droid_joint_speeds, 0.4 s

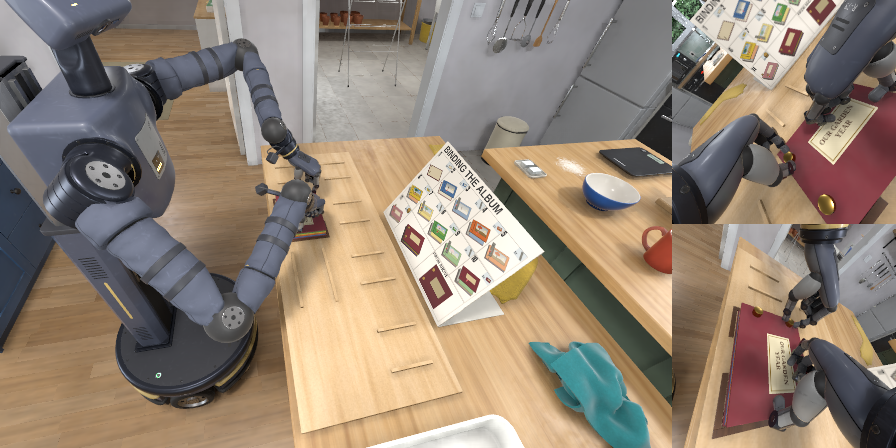R joints 44 34 -52 112 59 -72 -4, 477 -51 34, 1 0 -100, 46 89 1, 32, tips 15 15 108, 16 79 109, 6 44 75, -10 40 66, -21 39 60. L joints 98 35 -115 117 47 -57 81, 505 70 54, 0 0 -100, -94 33 0, 5, tips 16 -33 124, 16 -61 126, 6 -45 63, -10 -43 56, -22 -42 51. Torso joints 632. Base. Camera 369 -740 725, 21 68 -71, 97 -22 7

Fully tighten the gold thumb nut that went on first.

[0.00, 0.00, 0.00, 0.00, 0.00, 0.00, 0.00, 0.65, 0.000, 0.000, 0.000, 0.000, 0.000, 0.000, 0.000, 0.000, 0.000, 0.000, 0.000, 0.000, 0.000, 0.000, 0.000, 0.11, 0.08, -0.14, -0.09, 0.25, 0.52, -0.73, 1.00, 0.000, 0.000, 0.000, 0.000, 0.000, 0.000, 0.000, 0.000, 0.000, 0.000, 0.000, 0.000, 0.000, 0.000, 0.000, -0.002, 0.000, 0.000, 0.000]
